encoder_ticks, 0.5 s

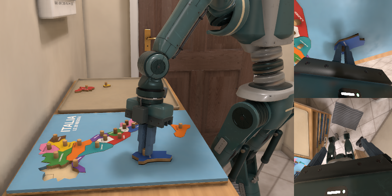R joints 96 34 -61 118 -69 115 -90, 332 -120 331, 0 0 -100, 0 -100 0, 110. L joints 56 137 -127 90 -53 30 34, -123 669 42, -4 13 -99, -96 -30 0, 10. Torso joints 442. Base. Camera -607 1014 375, 77 -55 -32, -59 -81 0
3139,2436,1354,3394,1265,3360,1027,110,2682,3612,606,3071,1440,2390,2433,10,442,0,0,2048

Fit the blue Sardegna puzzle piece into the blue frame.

3139,2436,1354,3394,1265,3360,1027,110,2679,3609,604,3075,1440,2384,2441,0,442,0,0,2048
